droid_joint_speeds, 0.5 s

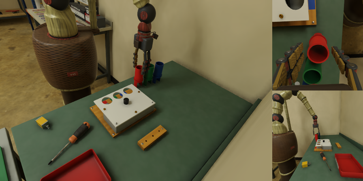R joints -45 14 33 101 -1 31 118, 389 356 136, 0 0 -100, -96 -30 0, 68. Torso joints 300. Base. Camera 1033 9 581, -68 36 -64, 40 91 9

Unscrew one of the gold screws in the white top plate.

[0.14, -0.14, -0.08, 0.05, 0.02, 0.17, 0.16, 0.79, 0.000, 0.000, 0.000, 0.000]
